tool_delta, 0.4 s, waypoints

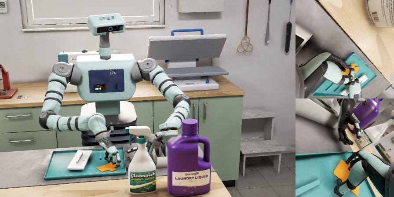R -168 743 1463, 0 100 0, 62 0 -78, 34, tips 13 7 93, 13 72 94, 5 37 62. L -91 684 1433, -99 0 -15, 0 -100 0, 20, tips 12 -23 104, 18 -55 105, 4 -56 105. Base. Camera 750, -1 29 96, 100 2 0

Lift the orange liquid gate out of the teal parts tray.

R500500504500500500501t500499500i499499499m500500500 L500500500500500500501t500500500i500500500m500500500 B500500500
